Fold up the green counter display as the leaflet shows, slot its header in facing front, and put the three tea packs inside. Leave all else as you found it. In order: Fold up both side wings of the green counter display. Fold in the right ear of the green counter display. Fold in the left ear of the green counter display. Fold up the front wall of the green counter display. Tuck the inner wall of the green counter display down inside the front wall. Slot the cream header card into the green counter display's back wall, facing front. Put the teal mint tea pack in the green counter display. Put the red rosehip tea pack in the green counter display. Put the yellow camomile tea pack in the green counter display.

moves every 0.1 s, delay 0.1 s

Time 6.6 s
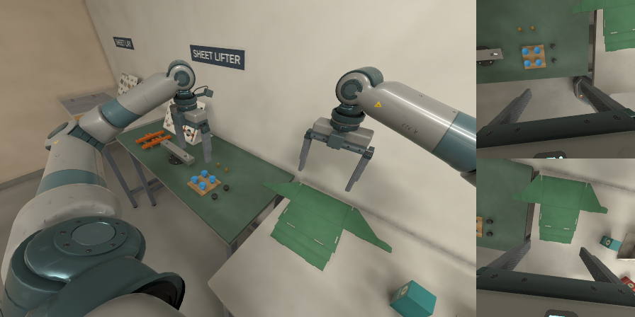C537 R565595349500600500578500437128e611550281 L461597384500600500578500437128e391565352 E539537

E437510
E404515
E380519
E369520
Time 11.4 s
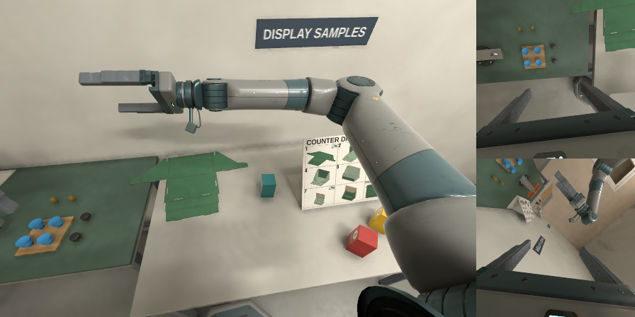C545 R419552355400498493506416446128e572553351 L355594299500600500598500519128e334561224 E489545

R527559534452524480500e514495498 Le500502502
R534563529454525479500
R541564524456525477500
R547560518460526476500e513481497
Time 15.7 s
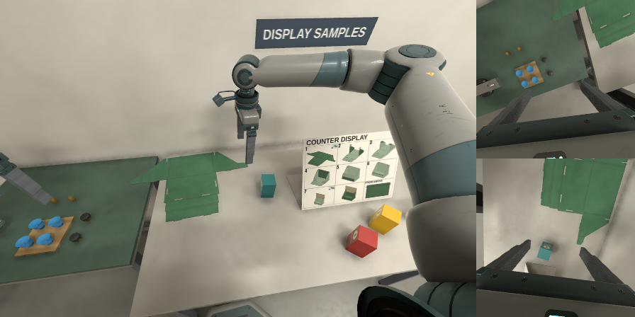C545 R507612374500600499481501598128e588536346 L361603316501600499599499488128e336566239 E489545

R500542553 L516522545501524501500e509495539
R500542554 L516522546501524500500e512500542
R500542555 L515523546501524500500e514505542
R500541553 L516524546501525500500
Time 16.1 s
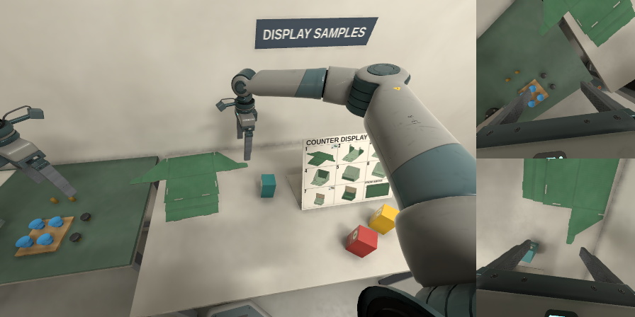C545 R506626392500600498481502598128e580545350 L366611332500600499592499460128e339565252 E489545

R500535546 L516523545501525500500
R500527535 L517523545501525500500
R501515521 L516523545501524500500
R501506509 L516523545502524500500
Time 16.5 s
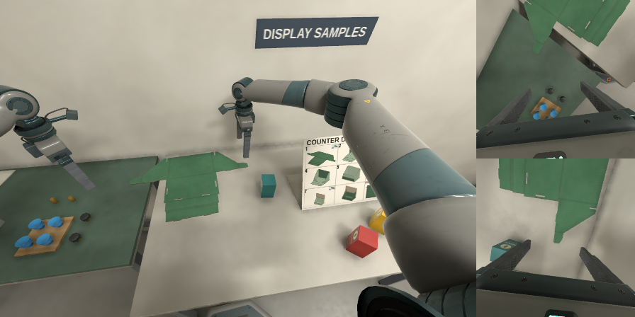C545 R506638407500600499481501598128e570554351 L371619347501600499576499436128e345568266 E489545

R501501502 L516523545502524500500
L516523545501524501500
L516523545501524501500
L516523546501524501500
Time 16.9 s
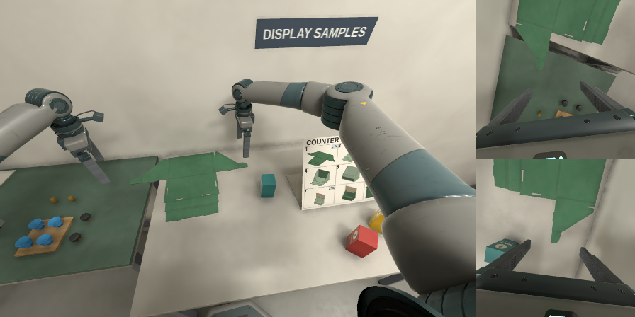C545 R506639408500600500481500598128e569556351 L376628363501600499555499417128e353572279 E489545

L516524546501524500500
L516523544501524500500
L514519537501521500500
L511515529502516501500
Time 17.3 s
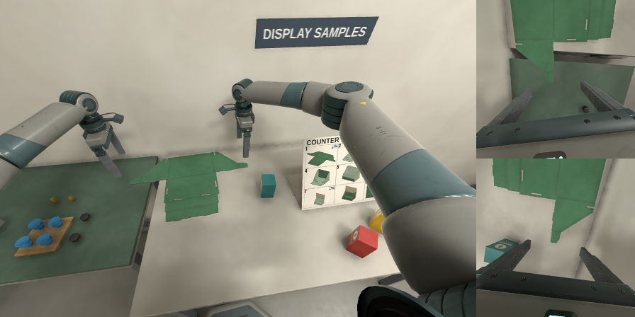C545 R506639408500600500481500598128e569556351 L381636378501600499530499405128e364574293 E489545

L507508517502509501500
hold
hold
hold
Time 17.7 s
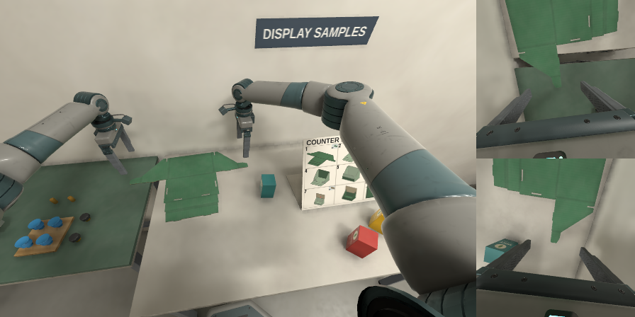C545 R506639408500600500481500598128e569556351 L383639384500600500519500402128e370575299 E489545

L500499499500500500500
hold
hold
hold
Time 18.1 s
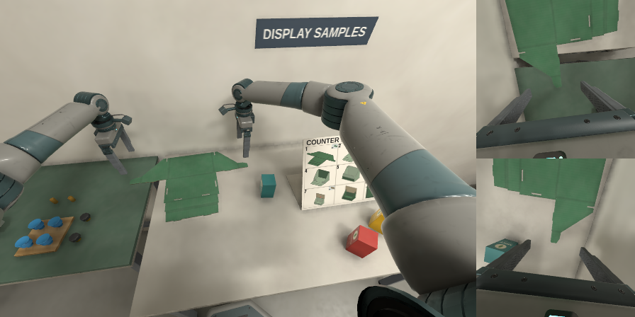C545 R506639408500600500481500598128e569556351 L382639384500600500519500402128e370575299 E489545

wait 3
L502498498
hold
hold
L501498498
hold
hold
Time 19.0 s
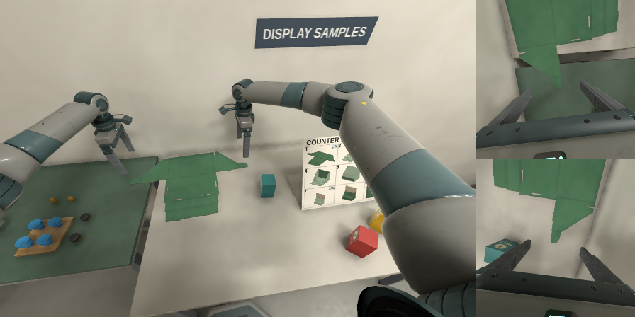C545 R506639408500600500481500598128e569556351 L383639384500600500519500402128e370575299 E489545

R500509499500500500460 L500508498500500500460
R498520499500500500460 L499520498500500500460
R497536498500499500460 L497536497500500500460
R496547498500499500476 L496548497500499500472e508520500
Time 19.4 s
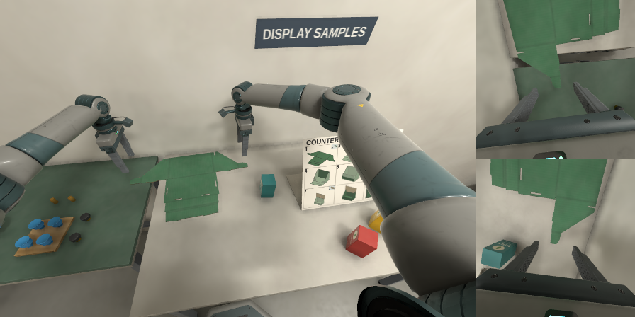C545 R506643408500600500481500598074e568557351 L382642384500600500519500402087e370576299 E489545

R497555498 L497555496
R498556498e482533496 L499556497
R500548498 L500548498
R501538498 L500538498
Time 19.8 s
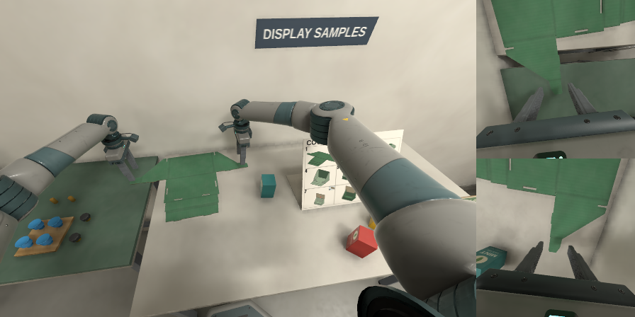C545 R505661408500600499480501598064e564568350 L381661383500600499520499402065e373583298 E489545

R501527498 L501527498
R501520499 L501520498
R501511499 L501511498
L501505499
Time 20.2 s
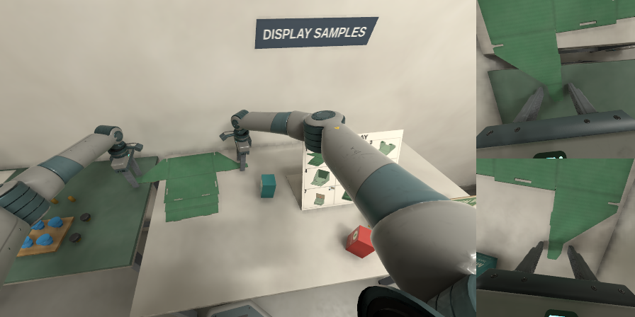C545 R505671408500600499480501598064e561574350 L381671383500600500520500402065e375589298 E489545

hold
hold
hold
R500501499500500500469 L501501499500500500469
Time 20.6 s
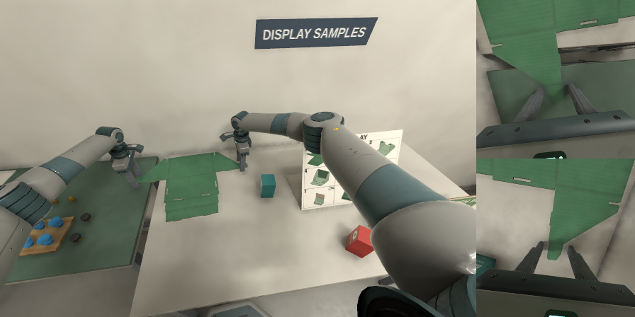C545 R504671408500600500480500598064e560575350 L381671383500600500520500402064e376589299 E489545

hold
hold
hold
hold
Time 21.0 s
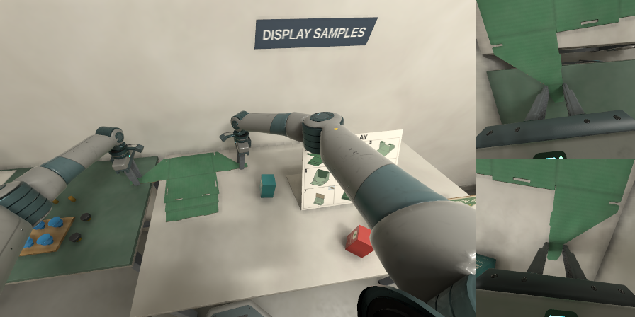C545 R504671408500600500480500598036e560575350 L381671383500600500520500402037e376589299 E489545

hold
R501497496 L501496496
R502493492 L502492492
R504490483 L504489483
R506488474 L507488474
